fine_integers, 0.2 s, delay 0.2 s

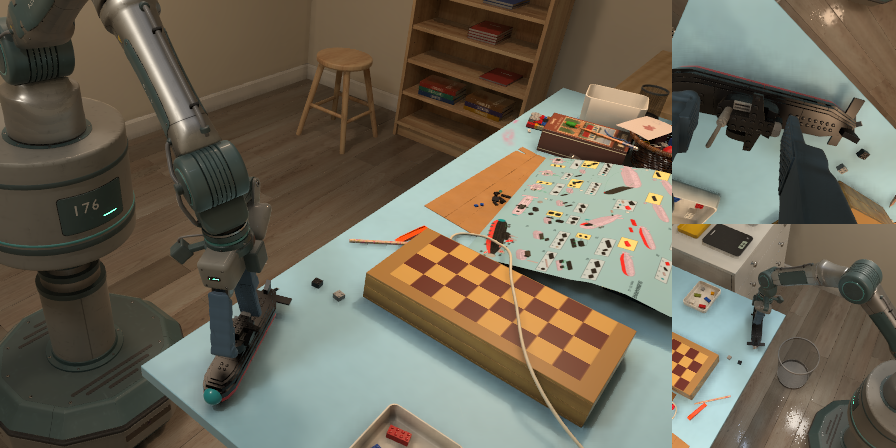R 695 -69 71, 9 17 -98, -40 91 12, 79. Camera 1179 -550 697, -48 68 -56, 78 62 9
69491,-6855,7105,-6029,29439,2306,7851

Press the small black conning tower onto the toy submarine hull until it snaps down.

69766,-7542,11160,-6170,30152,2081,7851
